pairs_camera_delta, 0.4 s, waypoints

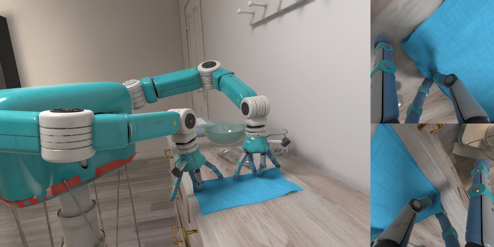R 39 190 732, 25 92 31, -35 -21 91, 0, tips 0 -5 125, 84 0 118, 0 8 125, -77 0 121. L 233 158 799, 9 97 21, 35 16 -92, 0, tips 0 6 125, 85 0 118, 0 -7 125, -77 0 121. Camera 1215, -9 -98 -20

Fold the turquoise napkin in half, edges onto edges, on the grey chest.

R: position x=-3 y=-2 z=+9 grip=+25 thumb thumb_x=+0 thumb_y=-17 thumb_z=-2 index index_x=+11 index_y=+0 index_z=-9 middle middle_x=+0 middle_y=+14 middle_z=-2 ring ring_x=-18 ring_y=+0 ring_z=-12 | L: position x=-4 y=-1 z=+9 grip=+26 thumb thumb_x=+0 thumb_y=+16 thumb_z=-1 index index_x=+9 index_y=+0 index_z=-7 middle middle_x=+0 middle_y=-15 middle_z=-1 ring ring_x=-17 ring_y=+0 ring_z=-11
